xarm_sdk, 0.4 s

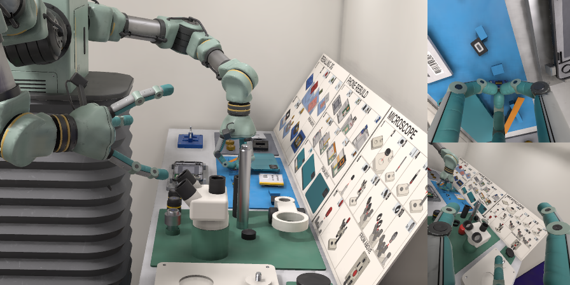R 284 -423 1029, 82 57 -7, 57 -82 3, 142, tips 0 -82 147, 71 41 147, -71 41 147. L 479 211 771, 0 0 -100, -99 -13 0, 5, tips 0 11 132, 10 -6 132, -8 -4 132. Base. Camera 348 -1605 1313, 4 97 -25, 100 -3 3
right.set_servo_cartesian([284.3, -423.1, 1028.6, 158.5, -85.7, 56.2])
right.set_gripper_position(850)
right.move_thumb(0.0, -81.8, 146.7)
right.move_index(70.7, 40.7, 146.7)
right.move_middle(-70.7, 40.7, 146.7)
left.set_servo_cartesian([479.3, 211.1, 771.2, 179.9, 0.2, -82.7])
left.set_gripper_position(28)
left.move_thumb(0.0, 11.0, 132.3)
left.move_index(9.5, -5.7, 132.4)
left.move_middle(-7.7, -4.3, 131.9)
base.move(0.0, 0.0, 0.0)

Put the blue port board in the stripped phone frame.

right.set_servo_cartesian([284.2, -423.2, 1028.7, 157.9, -85.6, 56.8])
left.set_servo_cartesian([479.4, 210.8, 783.1, 179.9, 0.2, -82.7])
left.set_gripper_position(0)
left.move_thumb(0.0, 6.1, 129.2)
left.move_index(2.6, -1.7, 127.3)
left.move_middle(-2.7, -1.3, 128.9)
